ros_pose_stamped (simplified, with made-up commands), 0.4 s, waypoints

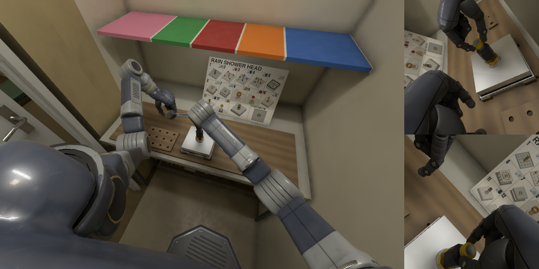R 514 217 145, 1 0 -100, 94 34 1, 7, tips 16 33 124, 16 64 126, 7 45 63, -10 43 56, -22 42 51. L 528 385 156, 0 0 -100, -31 95 0, 20, tips 15 -22 124, 15 -72 125, 6 -43 74, -10 -40 66, -21 -39 60. Camera 102 31 689, 56 23 -80, 39 -92 0
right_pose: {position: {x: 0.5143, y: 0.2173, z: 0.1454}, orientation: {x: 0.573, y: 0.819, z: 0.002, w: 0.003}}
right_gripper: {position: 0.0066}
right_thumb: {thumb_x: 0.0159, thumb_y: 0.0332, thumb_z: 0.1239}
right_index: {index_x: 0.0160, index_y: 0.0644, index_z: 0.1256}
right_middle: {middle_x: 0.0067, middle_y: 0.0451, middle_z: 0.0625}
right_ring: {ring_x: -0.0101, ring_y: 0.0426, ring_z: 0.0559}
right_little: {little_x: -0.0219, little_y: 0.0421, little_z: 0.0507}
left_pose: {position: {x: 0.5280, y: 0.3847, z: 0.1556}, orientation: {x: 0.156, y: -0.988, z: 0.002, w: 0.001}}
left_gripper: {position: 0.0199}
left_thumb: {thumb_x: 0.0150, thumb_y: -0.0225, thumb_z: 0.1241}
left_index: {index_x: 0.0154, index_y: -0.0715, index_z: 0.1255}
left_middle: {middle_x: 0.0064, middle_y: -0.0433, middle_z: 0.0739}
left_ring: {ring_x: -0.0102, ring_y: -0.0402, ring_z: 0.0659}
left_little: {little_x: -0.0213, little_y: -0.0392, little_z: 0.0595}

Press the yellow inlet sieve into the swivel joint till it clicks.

right_pose: {position: {x: 0.5137, y: 0.2171, z: 0.1392}, orientation: {x: 0.573, y: 0.819, z: -0.001, w: 0.002}}
right_gripper: {position: 0.0000}
right_thumb: {thumb_x: 0.0184, thumb_y: 0.0571, thumb_z: 0.1143}
right_index: {index_x: 0.0193, index_y: 0.0405, index_z: 0.1166}
right_ring: {ring_x: -0.0105, ring_y: 0.0421, ring_z: 0.0558}
right_little: {little_x: -0.0215, little_y: 0.0421, little_z: 0.0506}
left_pose: {position: {x: 0.5283, y: 0.3848, z: 0.1554}, orientation: {x: 0.156, y: -0.988, z: 0.002, w: 0.001}}
left_gripper: {position: 0.0197}
left_thumb: {thumb_x: 0.0153, thumb_y: -0.0217, thumb_z: 0.1241}
left_index: {index_x: 0.0153, index_y: -0.0713, index_z: 0.1254}
left_middle: {middle_x: 0.0063, middle_y: -0.0434, middle_z: 0.0742}
left_ring: {ring_x: -0.0103, ring_y: -0.0404, ring_z: 0.0666}
left_little: {little_x: -0.0211, little_y: -0.0392, little_z: 0.0593}
